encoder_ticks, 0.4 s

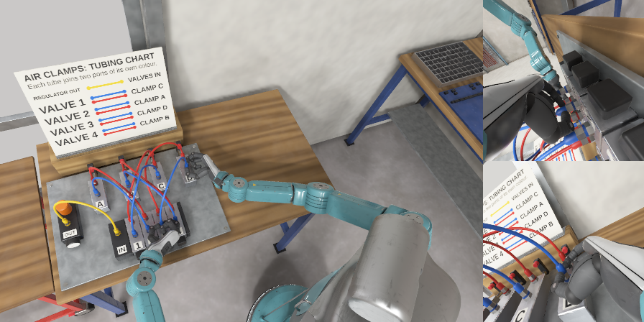R joints 67 -1 -62 52 -26 -36 155, 762 43 72, 65 71 -28, 74 -67 4, 5, tips 20 32 107, 18 60 108, 7 45 63. L joints 57 52 -49 83 129 -40 -144, 648 231 78, 88 -31 -37, 31 95 -5, 4, tips 17 -34 106, 18 -60 108, 7 -46 62. Torso joints 237. Base. Camera 294 381 1125, 29 -42 -86, -69 -72 12
2808,2036,1345,2638,1754,1634,3809,5,20,32,107,18,60,108,7,45,63,2696,2641,1494,2990,3519,1596,412,4,17,-34,106,18,-60,108,7,-46,62,237,0,0,2048

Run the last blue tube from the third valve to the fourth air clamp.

2808,2054,1347,2679,1782,1614,3781,8,19,31,106,18,63,108,7,44,69,2700,2655,1495,3010,3516,1597,430,10,17,-29,107,18,-63,107,7,-46,63,237,0,0,2048
